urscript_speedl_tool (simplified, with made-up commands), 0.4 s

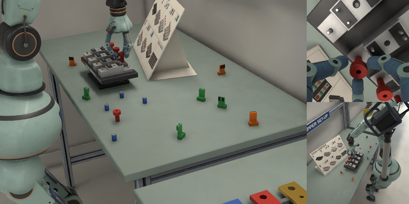R -154 614 1728, 0 100 0, -67 0 75, 32, tips 0 -24 146, 20 12 146, -21 12 146. Base. Camera 724, -3 43 90, 100 6 0

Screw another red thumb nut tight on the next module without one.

speedl(in_tool([0.001, 0.000, 0.001, 0.00, 0.00, -2.15]), a=5)
rq_move(205)
set_thumb([0.000, 0.008, 0.000])
set_index([-0.009, -0.004, 0.002])
set_middle([0.008, -0.004, 0.000])
set_base([0.000, 0.000, 0.000])
